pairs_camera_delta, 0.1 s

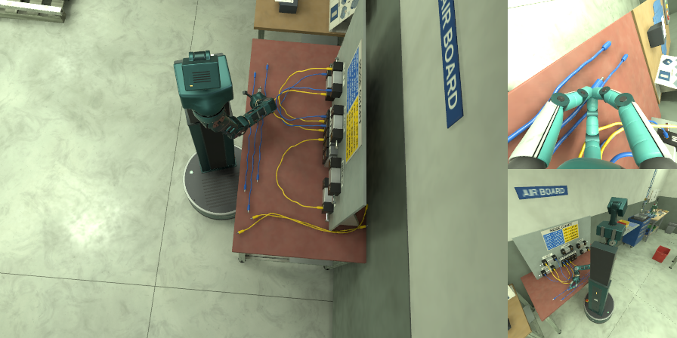R 32 -433 2321, 6 -53 85, 90 -33 -27, 0, tips 0 -8 154, 5 3 152, -9 5 154. Base. Camera 2122, 3 -30 -95

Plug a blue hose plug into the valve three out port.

position x=+1 y=-26 z=-12 rotation rx=+1.1 ry=+0.4 rz=+1.0 grip=-1 thumb thumb_x=+0 thumb_y=+9 thumb_z=-4 index index_x=-8 index_y=-5 index_z=-4 middle middle_x=+10 middle_y=-6 middle_z=-5
